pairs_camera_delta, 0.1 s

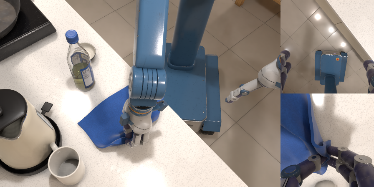R -27 122 753, -17 62 77, 51 72 -47, 0, tips 0 -9 145, 12 7 145, -12 5 148. L 296 19 665, -2 50 86, -100 -8 3, 126, tips 0 75 145, 12 -74 147, -12 -74 147. Camera 765, 2 -50 -86

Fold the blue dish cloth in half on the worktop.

R: position x=-26 y=-25 z=-17 rotation rx=+2.2 ry=-4.9 rz=-9.5 thumb thumb_x=+0 thumb_y=+30 thumb_z=-19 index index_x=+0 index_y=-20 index_z=-10 middle middle_x=+0 middle_y=-27 middle_z=-16 | L: position x=+0 y=-1 z=+0 rotation rx=-0.1 ry=+0.0 rz=+0.0
